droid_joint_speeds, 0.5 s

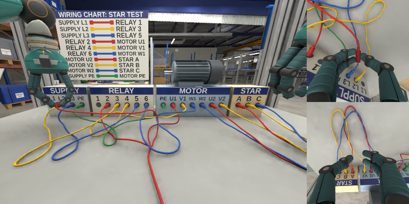R joints 82 92 -53 122 93 -84 -37, 441 -311 148, 23 0 -97, 1 100 0, 22, tips 0 -20 146, 12 19 147, -12 19 147. L joints 84 69 -56 92 89 -96 -13, 528 299 96, 2 2 -100, -59 81 0, 7, tips 0 13 145, 12 -12 146, -12 -11 146. Torso joints 452. Base. Head 0 15. Camera 199 0 184, 97 0 -26, 0 -100 0

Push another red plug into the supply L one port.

[0.00, 0.00, 0.00, 0.00, 0.00, 0.00, 0.00, 0.82, 0.000, 0.000, 0.000, 0.000, 0.000, 0.000, 0.000, 0.000, 0.000, -0.02, -0.08, -0.01, -0.83, -0.09, 0.12, -1.74, 1.00, 0.000, 0.000, 0.000, 0.000, 0.000, 0.000, 0.000, 0.000, 0.000, 0.000, 0.000, 0.000, 0.000, 0.00, 0.00]
